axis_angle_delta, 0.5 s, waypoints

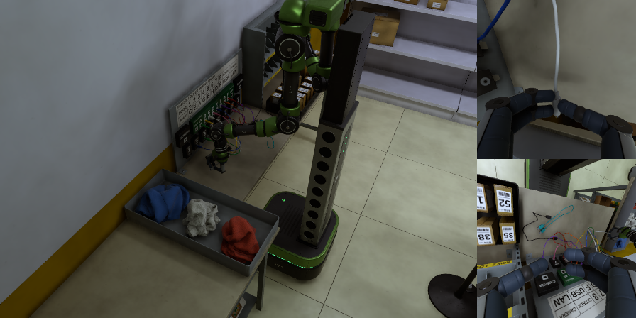R 299 -322 367, 10 46 -88, -24 87 43, 22, tips 0 -20 130, 12 18 131, -12 19 130. L 388 345 78, 40 0 -92, -89 25 -38, 3, tips 0 10 127, 12 -10 131, -12 -10 130. Base. Camera -442 1606 1490, 35 -65 -67, -88 -48 1

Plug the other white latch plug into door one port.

right position: 0.0 0.0 0.0; gripper: 2.2; thumb: 0.0 0.0 0.0; index: 0.0 0.0 0.0; middle: 0.0 0.0 0.0
left position: 5.0 -1.3 0.6; rotation: 0.15 0.00 -0.99 44.3; gripper: 0.0; thumb: 0.0 -0.6 -0.3; index: 0.0 0.6 -0.3; middle: 0.0 0.6 -0.3
base: 0.0 0.0 0.0
